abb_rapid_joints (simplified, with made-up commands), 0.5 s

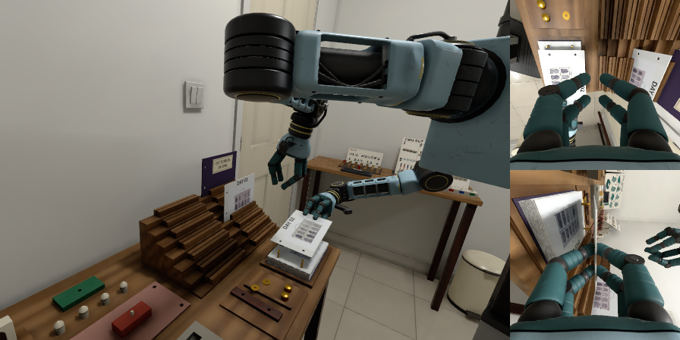R joints 25 9 -48 57 114 -69 -110, 382 100 96, -25 95 -16, -7 14 99, 0, tips 19 -5 130, 19 6 131, -19 6 130, -19 -5 131. L joints 92 72 -101 137 -109 83 92, 377 245 240, 18 9 -98, 89 41 20, 12, tips 18 14 131, 19 -14 131, -19 -14 131, -19 14 131. Torso joints 812. Base. Camera -101 684 454, 78 -56 -28, -56 -83 8
T_ROB_R: MoveAbsJ [24.6,9.0,-48.1,57.1,113.5,-68.5,-110.1], v10, fine, tool0;
T_ROB_R: g_MoveTo 0.0;
T_ROB_R: Set_thumb [18.5,-4.7,130.1];
T_ROB_R: Set_index [18.6,6.2,130.7];
T_ROB_R: Set_middle [-18.6,6.1,130.3];
T_ROB_R: Set_ring [-18.6,-4.9,130.5];
T_ROB_L: MoveAbsJ [91.6,71.5,-101.4,136.7,-108.8,83.2,92.0], v10, fine, tool0;
T_ROB_L: g_MoveTo 11.6;
T_ROB_L: Set_thumb [18.4,13.9,131.4];
T_ROB_L: Set_index [18.6,-13.9,131.1];
T_ROB_L: Set_middle [-18.6,-14.2,131.1];
T_ROB_L: Set_ring [-18.6,13.7,131.1];
Set_torso [812.0];
Set_base [0.0,0.0,0.0];

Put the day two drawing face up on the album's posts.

T_ROB_R: MoveAbsJ [24.9,6.7,-49.0,54.8,112.8,-68.5,-111.1], v30, fine, tool0;
T_ROB_R: Set_thumb [18.5,24.3,110.1];
T_ROB_R: Set_index [18.6,-36.2,92.8];
T_ROB_R: Set_middle [-18.6,-34.2,93.8];
T_ROB_R: Set_ring [-18.6,36.0,92.5];
T_ROB_L: MoveAbsJ [90.6,68.6,-101.3,129.5,-111.5,81.1,88.7], v60, fine, tool0;
T_ROB_L: g_MoveTo 12.1;
T_ROB_L: Set_thumb [18.5,14.1,131.4];
T_ROB_L: Set_index [18.6,-13.6,131.3];
T_ROB_L: Set_middle [-18.6,-14.1,130.7];
